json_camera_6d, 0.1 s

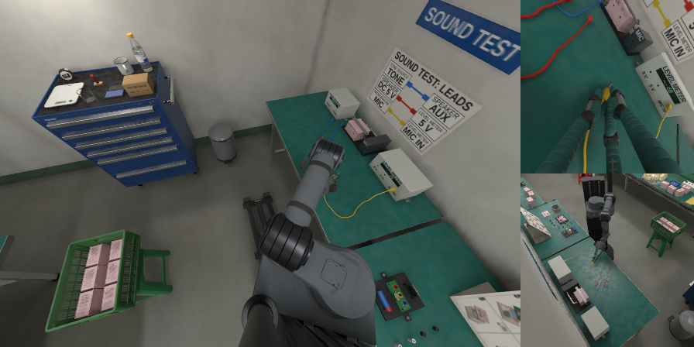R 397 19 953, 68 -21 70, 38 -72 -58, 17. Base. Camera 849, 0 -53 -85
{"arm": {"position": [0.397, 0.019, 0.953], "rotation": [-0.630, -0.659, 0.410, 0.377, -0.722, -0.580], "gripper": 0.017}, "base": [0.000, 0.000, 0.000]}

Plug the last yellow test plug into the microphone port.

{"arm": {"position": [0.409, -0.009, 0.945], "rotation": [-0.591, -0.685, 0.426, 0.392, -0.706, -0.590], "gripper": 0.000}, "base": [0.000, 0.000, 0.000]}
